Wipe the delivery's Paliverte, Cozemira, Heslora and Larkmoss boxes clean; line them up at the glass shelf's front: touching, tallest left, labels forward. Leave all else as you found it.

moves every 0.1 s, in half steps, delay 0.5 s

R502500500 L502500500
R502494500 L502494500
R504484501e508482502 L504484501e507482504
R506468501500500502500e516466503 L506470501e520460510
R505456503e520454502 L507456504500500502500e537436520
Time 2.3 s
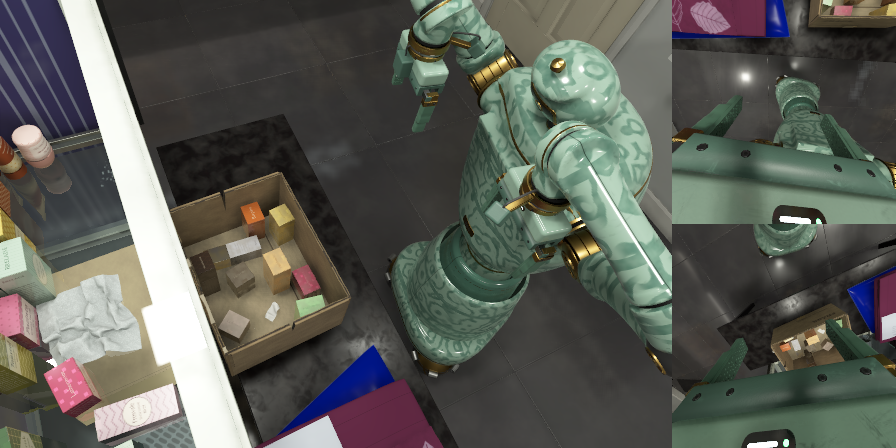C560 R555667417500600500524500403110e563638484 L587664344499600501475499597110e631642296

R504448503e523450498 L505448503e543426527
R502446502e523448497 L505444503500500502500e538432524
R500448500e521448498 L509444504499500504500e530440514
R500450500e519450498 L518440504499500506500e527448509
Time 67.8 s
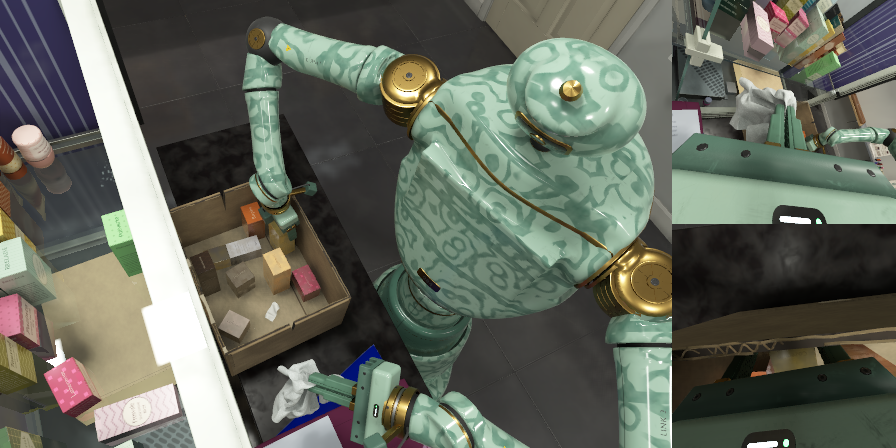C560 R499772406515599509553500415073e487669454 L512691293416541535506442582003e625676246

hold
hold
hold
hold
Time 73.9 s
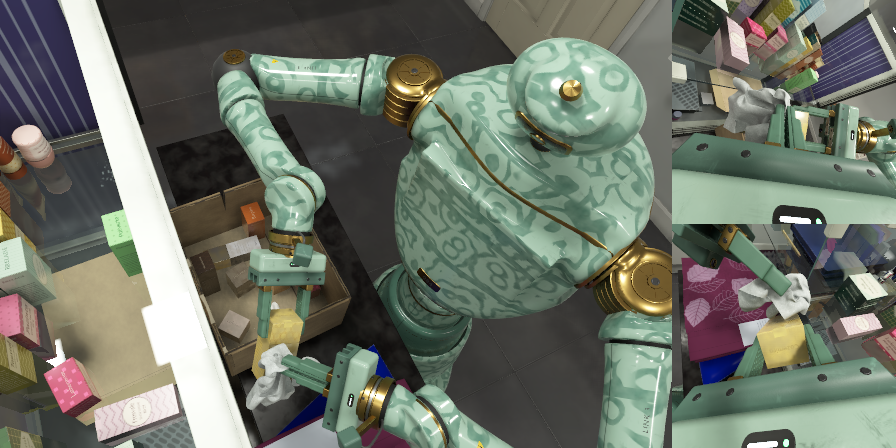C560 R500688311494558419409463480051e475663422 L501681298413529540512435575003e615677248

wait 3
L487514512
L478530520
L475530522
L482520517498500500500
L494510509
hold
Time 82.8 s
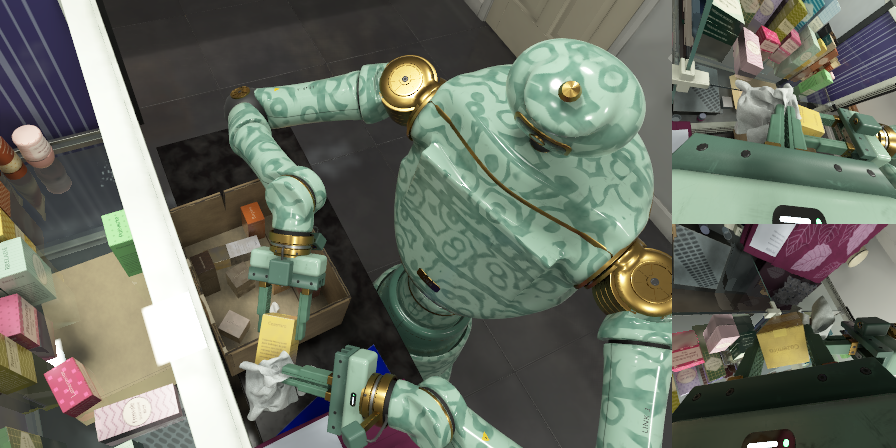C560 R500688311494557418591469471051e480683419 L501683293412537531505444582003e614677248

R505496497496500497500 L507502516
R502496498497500495500 L485480511
R504496499497500495500 L472468507
R506498499497500495500 L473470505
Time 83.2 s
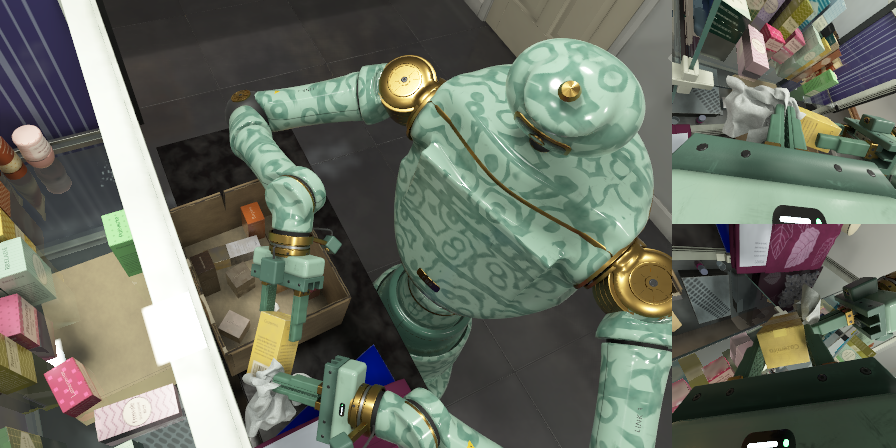C560 R499689312493559419574448456051e480684419 L499689293412536532506443582003e614680249

R509498498497500495500 L494488511
L514508519
R506496499496498497500 L528520524
R504494499496500497500 L528520524
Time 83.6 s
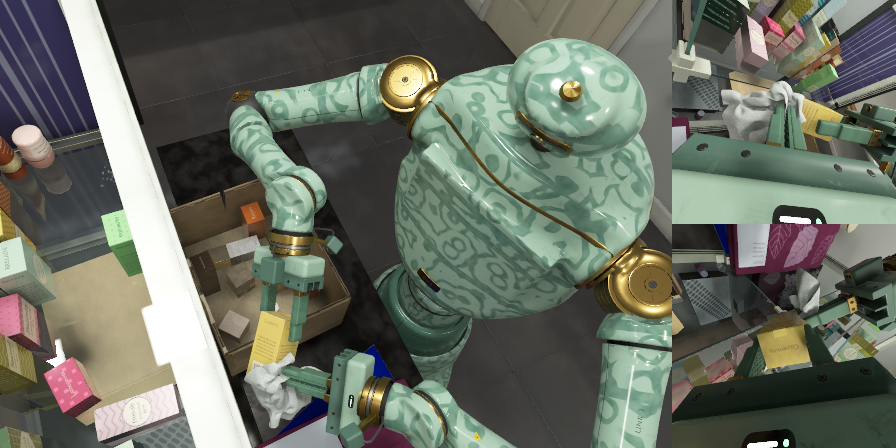C560 R499688312493559419571447455051e480684418 L501690296412536532506443582003e615682250

R504494499497500495500 L507502518
R503494496497500495500 L484480509
R505496497497500495500 L470468506
R506496499496500497500 L472472507
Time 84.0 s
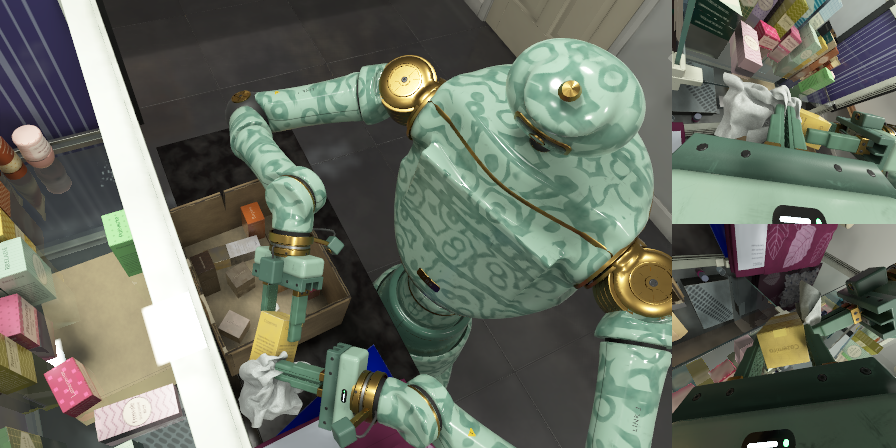C560 R499689312493559419569444453051e480684418 L500687297412536532506443582003e613681250

R506496499496500497500 L493490513
R507496497497500495500 L516508520
L530520522
R505494497496500497500 L533518519
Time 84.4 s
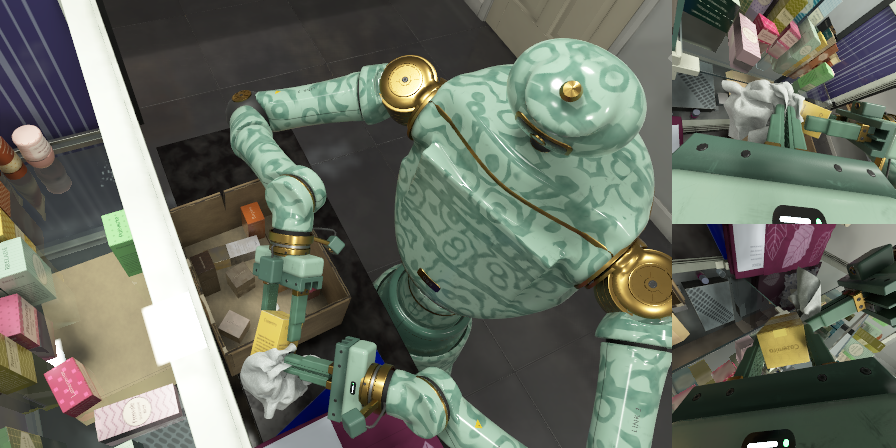C560 R499688312493559419566442452051e480684418 L502687300412536532506443582003e613682250

L532500504
L529478487
L519476486
L509490494
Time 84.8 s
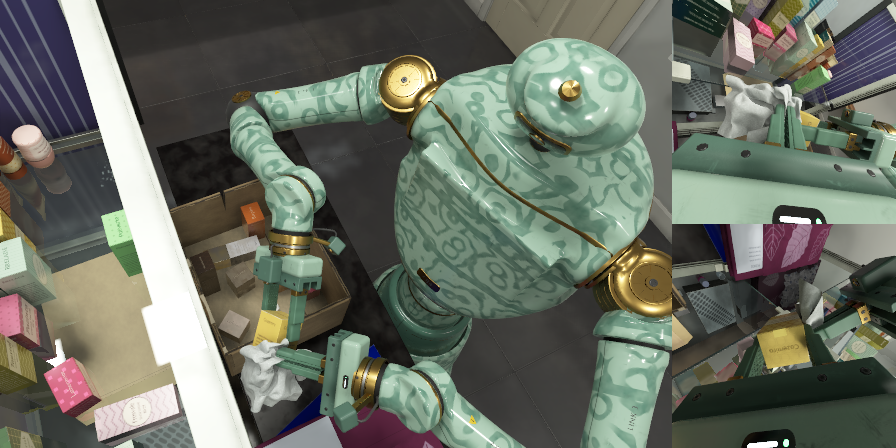C560 R499689312493558419563440451051e480685418 L500685301412536532506443582003e611681251

hold
hold
hold
hold
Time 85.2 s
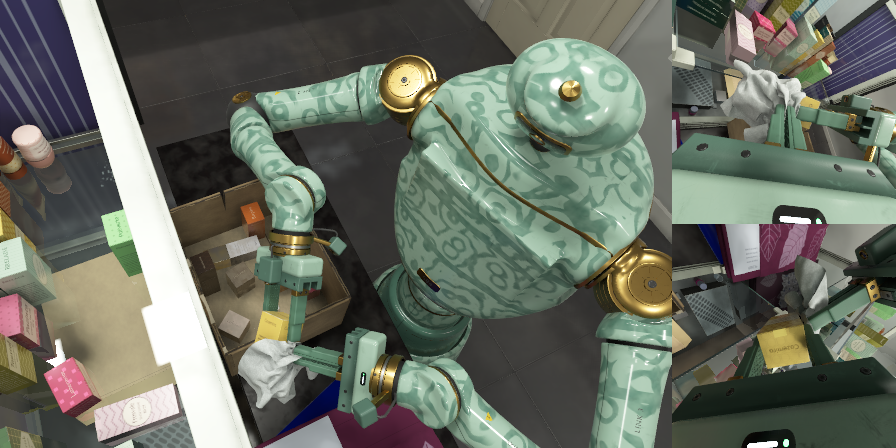C560 R500688311494557418562438452051e480685418 L506685302412536532506443582003e616682249

hold
hold
hold
hold
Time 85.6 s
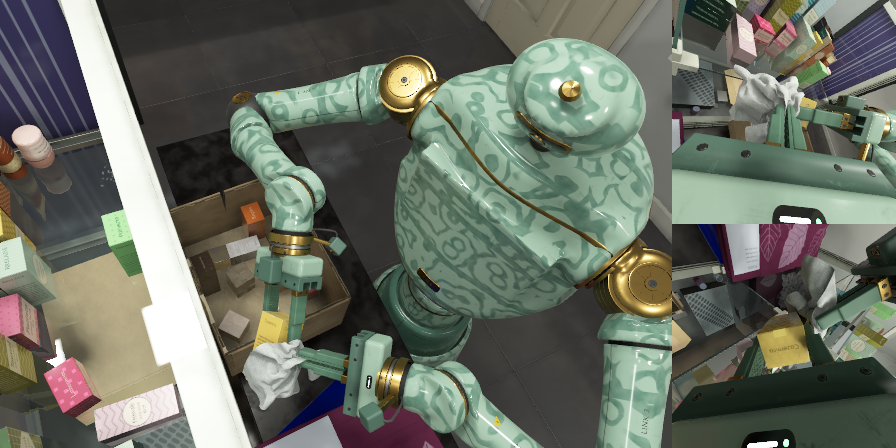C560 R500688311494557418562438452051e480685418 L507684301412536532506443582003e617681249

hold
hold
hold
R489498516507500497500 L509498486
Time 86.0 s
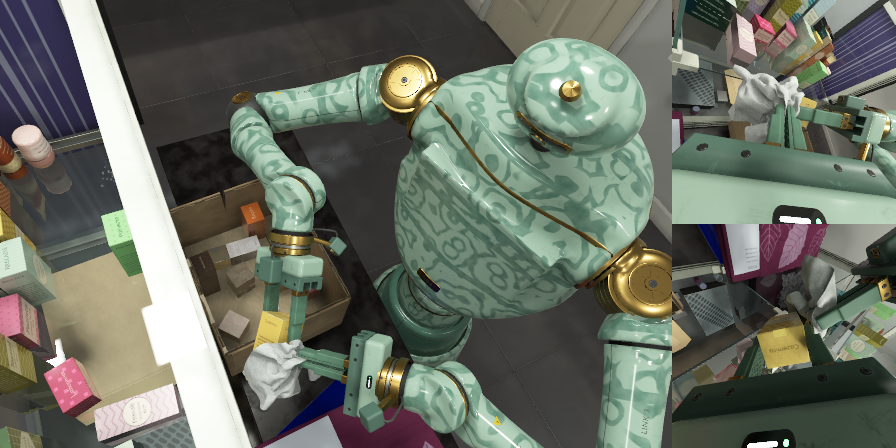C560 R500688311494557418562438452051e480685418 L507684301412536532506443582003e617681249

R472498535513502495500 L516500471500502498500
R449500563520502492500 L516516462499504496500
R430502586529502489500 L509534465499506494500
R416500601535502487500 L501538476500506492500
R413500607537502487500 L496530487499504494500
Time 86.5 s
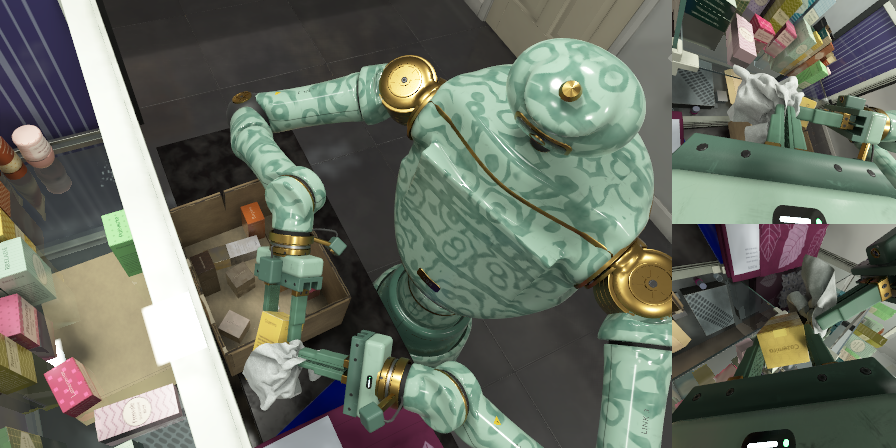C560 R500688311494557418562438452051e480685418 L507684301412536532506443582003e617681249

R413500609537502487500 L497518495
R413500609537504489500
R413498607539504489500
R413498609539504489500
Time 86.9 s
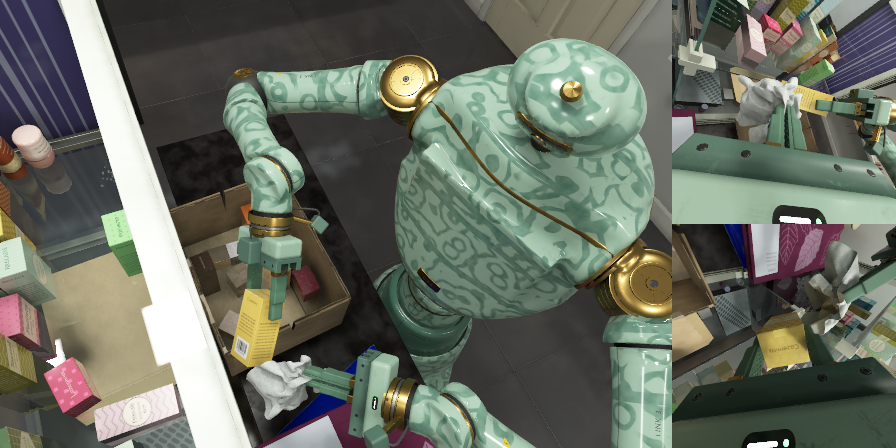C560 R490688323496568427558442443051e479677429 L510687294414538534507443582003e623678247

R413498609539504489500
R413498607538504491500
R411498598540504494500
R408500581540506494500
